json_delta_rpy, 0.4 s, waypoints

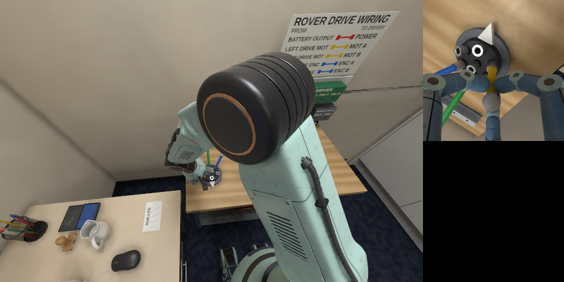R 371 214 82, 21 -26 -94, 9 97 -25, 7, tips 0 -13 131, 9 5 131, -10 5 132. Base. Camera 47 202 726, 62 -6 -78, -10 -99 0

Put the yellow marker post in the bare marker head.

{"arm": {"position": {"x": 1.0, "y": -1.1, "z": -3.6}, "grip": 0.00, "thumb": {"thumb_x": 0.0, "thumb_y": 4.3, "thumb_z": -2.6}, "index": {"index_x": -6.3, "index_y": -3.8, "index_z": -4.6}, "middle": {"middle_x": 6.3, "middle_y": -4.6, "middle_z": -4.2}}, "base": {"forward": -0.2, "left": 0.0, "turn_left": 0.0}}
